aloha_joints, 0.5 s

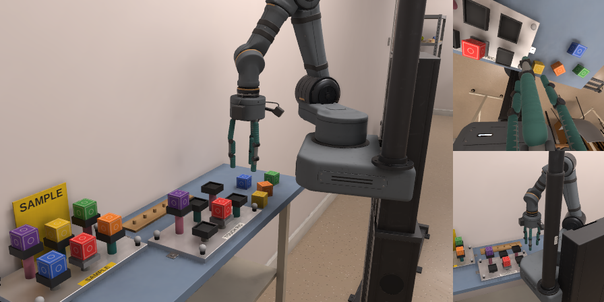R joints 60 -97 7 141 -9 36 -22, 321 2 152, 1 1 -100, 76 -65 0, 60. Torso joints 790. Base. Camera 46 1133 543, 27 -92 -29, -96 -28 0
[1.045, -1.692, 0.130, 2.459, -0.157, 0.625, -0.380, 0.47, 0.790, 0.000, 0.000, 0.000]

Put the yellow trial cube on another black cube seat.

[1.561, -1.989, 0.446, 2.461, -0.073, 0.267, -0.520, 0.47, 0.793, 0.000, 0.000, 0.000]
